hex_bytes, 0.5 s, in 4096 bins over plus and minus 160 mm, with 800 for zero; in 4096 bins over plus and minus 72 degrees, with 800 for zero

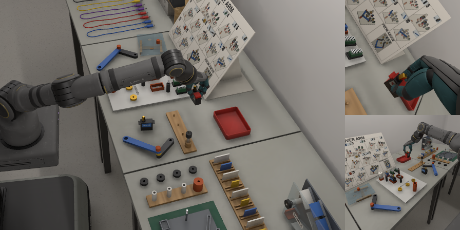R 116 1020 1121, 2 100 1, 81 -2 59, 13, tips 15 24 104, 13 51 105, 4 50 104. Camera 1134, 3 71 71, 100 -4 0

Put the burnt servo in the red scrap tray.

65594487D7557CA9CFFFF7E48088078007F07F7800800800
